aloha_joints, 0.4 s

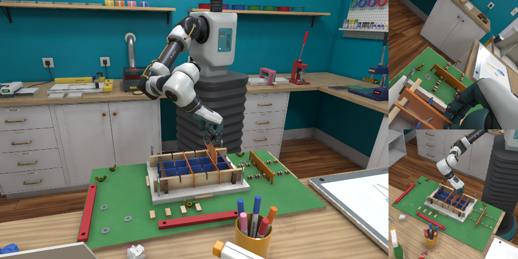R joints 19 46 94 83 -93 -59, 444 -371 154, 2 4 -100, 34 94 5, 0, tips 15 40 124, 23 54 125, 6 53 125, -10 43 56, -22 42 51. Torso joints 462. Base. Camera 1050 -858 522, -76 52 -39, 56 83 2
[0.333, 0.810, 1.634, 1.454, -1.621, -1.035, 0.00, 0.015, 0.040, 0.124, 0.023, 0.054, 0.125, 0.006, 0.053, 0.125, -0.010, 0.043, 0.056, -0.022, 0.042, 0.051, 0.462, 0.000, 0.000, 0.000]

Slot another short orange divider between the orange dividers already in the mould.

[0.289, 0.854, 1.548, 1.503, -1.581, -1.145, 0.00, 0.017, 0.057, 0.118, 0.022, 0.047, 0.122, 0.006, 0.044, 0.120, -0.010, 0.043, 0.056, -0.021, 0.041, 0.051, 0.462, 0.000, 0.000, 0.000]
